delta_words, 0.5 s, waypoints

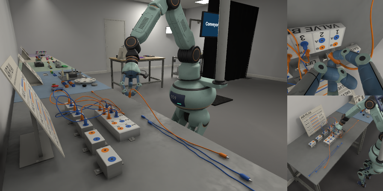R -61 229 762, -3 83 -56, 11 -55 -83, 18, tips 0 29 102, 10 -2 142, -12 -1 143. Base. Camera 390, 0 30 95, 100 -1 0

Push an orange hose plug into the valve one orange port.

R left 33 down 32 near 94 tipnear 20 cw 5 tipright 5 close 3t500500500i481498489m519497489
